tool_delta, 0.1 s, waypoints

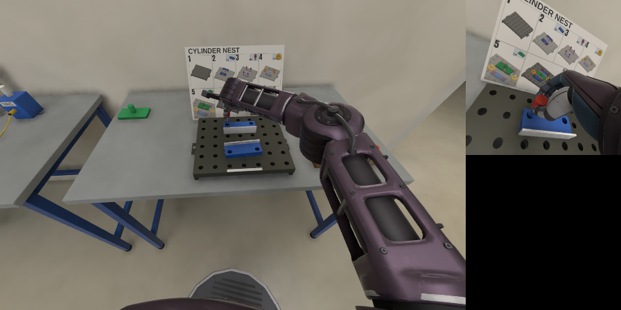R -24 394 552, -22 95 20, 27 -13 95, 17, tips 13 23 104, 20 53 105, 5 54 105, -9 35 47, -18 35 43. Base. Camera 518, 0 76 65, 100 0 0

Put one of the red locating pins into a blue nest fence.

R500501502500500501486t501514495i499494498m500493497r500500500l501499501 B500500499
